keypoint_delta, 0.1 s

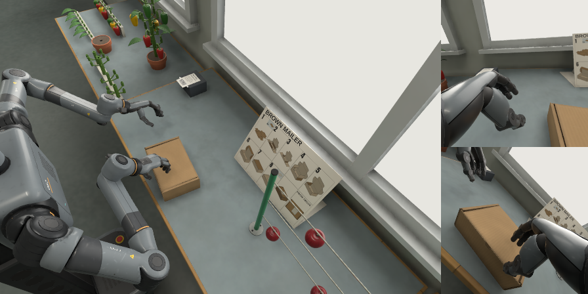R -246 967 601, 12 99 6, 73 -13 68, 49, tips 17 14 124, 26 79 125, 6 79 124, -15 79 121. L -286 958 882, 55 81 -21, -55 17 -82, 47, tips 16 -15 123, 26 -79 125, 6 -79 125, -15 -79 121. Base. Camera 1895, 1 80 60, 100 -2 0

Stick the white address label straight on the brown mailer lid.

R541489467499495479468508494t501500500i500500500m500500500r500500500 L500500500497501496502500503t500500500i500500500m500500500r500500500 B500500500
